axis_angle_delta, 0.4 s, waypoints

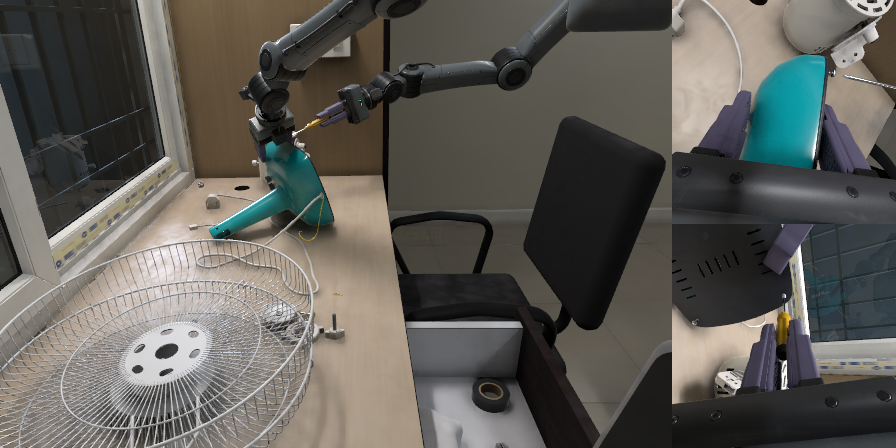R 644 160 216, 52 79 -32, 26 20 94, 12. L 688 321 168, 41 -51 -76, -48 -83 29, 61. Base. Camera -49 1216 461, 49 -78 -40, -85 -52 -3

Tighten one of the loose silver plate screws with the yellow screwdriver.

right position: -0.1 0.0 0.2; rotation: -0.53 -0.79 0.32 51.9; gripper: 0.0
left position: -0.1 0.1 -0.1; rotation: -0.71 0.63 -0.31 0.8; gripper: 2.4
